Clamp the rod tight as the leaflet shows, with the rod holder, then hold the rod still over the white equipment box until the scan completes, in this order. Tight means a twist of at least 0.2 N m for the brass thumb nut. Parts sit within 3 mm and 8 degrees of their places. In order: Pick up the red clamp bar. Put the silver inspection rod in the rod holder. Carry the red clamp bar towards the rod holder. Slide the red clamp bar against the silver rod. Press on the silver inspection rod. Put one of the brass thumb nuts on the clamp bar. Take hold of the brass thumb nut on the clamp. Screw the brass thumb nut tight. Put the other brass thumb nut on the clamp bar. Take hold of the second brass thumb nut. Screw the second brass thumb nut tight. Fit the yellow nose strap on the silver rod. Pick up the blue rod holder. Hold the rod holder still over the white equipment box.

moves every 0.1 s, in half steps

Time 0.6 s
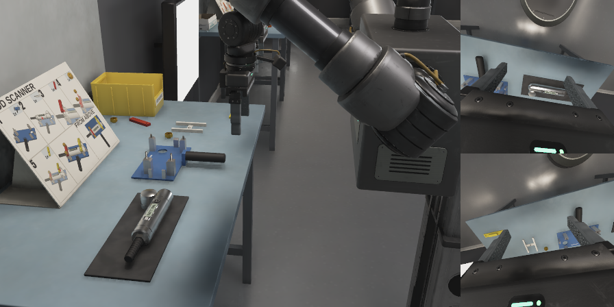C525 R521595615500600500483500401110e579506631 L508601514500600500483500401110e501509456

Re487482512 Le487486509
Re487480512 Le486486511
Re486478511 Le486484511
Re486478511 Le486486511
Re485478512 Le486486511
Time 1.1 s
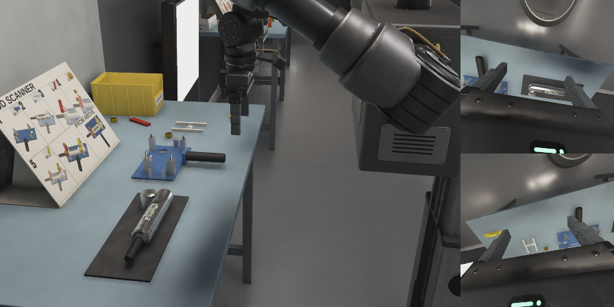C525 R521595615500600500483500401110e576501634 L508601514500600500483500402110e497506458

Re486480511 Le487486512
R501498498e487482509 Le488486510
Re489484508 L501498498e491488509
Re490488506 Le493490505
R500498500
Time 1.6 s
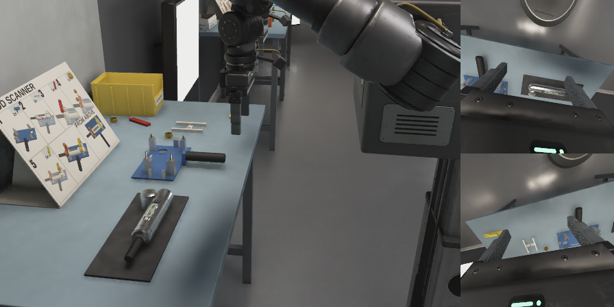C525 R522595615500600500483500402110e572496636 L508601514500600500483500401110e495502461

hold
hold
hold
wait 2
B500500497
B500500489
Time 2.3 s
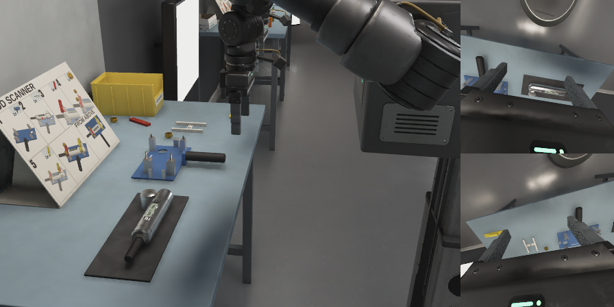C525 R522595615500600500482500402110e573496636 L508601515500600500482500402110e495502461

B500500479
R504500502 B500500469
L503498504 B500500460
B500500451
R502500501 B500500444
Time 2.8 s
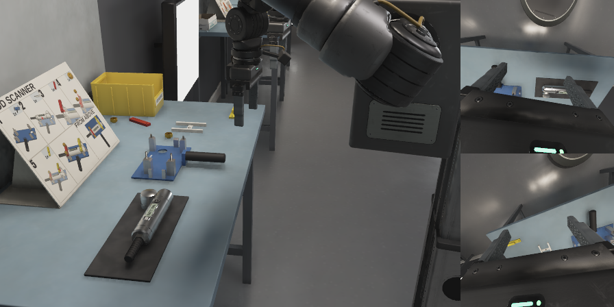C525 R541595625500600500468500405110e591496639 L512601528500600500468500405110e492502475

L500500500 B500500436
B500500431
L502500501 B500500426
R503500499 B500500422
B500500420
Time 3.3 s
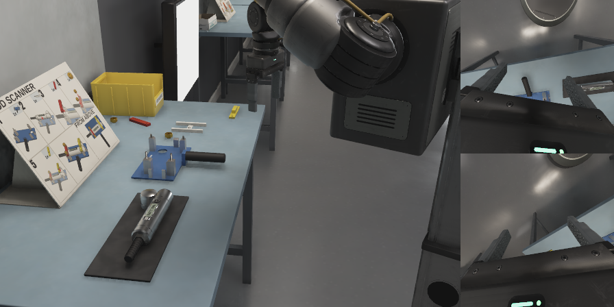C525 R579595637500600500444500417110e630496637 L526601551500600500444500417110e491502504

R503498499 B500500419
B500500420
B500500419
B500500423
B500500426
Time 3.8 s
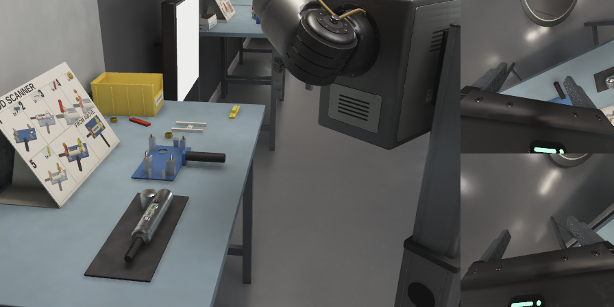C525 R623595637500600500422500437110e672496622 L547601571500600500422500437110e500502537

B500500432
R498500499 B500500437
B500500444
B500500452
B500500461
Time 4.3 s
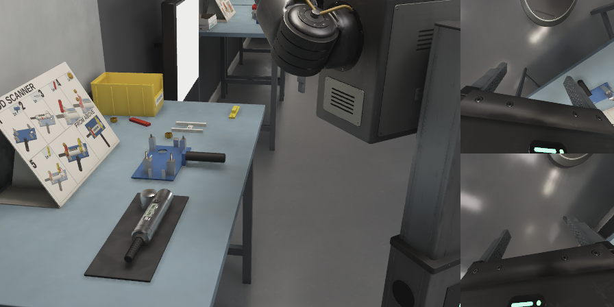C525 R654595630500600500411500455110e699496603 L565601581500600500411500455110e513502558

R496498500 B500500470
L496500498 B500500479
B500500490
R496500500 B503500497
B511500500
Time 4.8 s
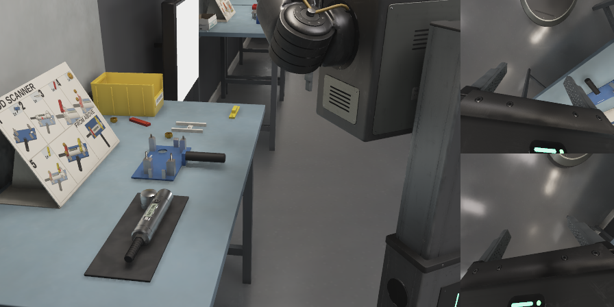C525 R660595627500600500408500460110e706496597 L569601583500600500408500460110e517502564

B522500501
B532500501
R497504510 L495504509 B542500501
B551500500
B558500500
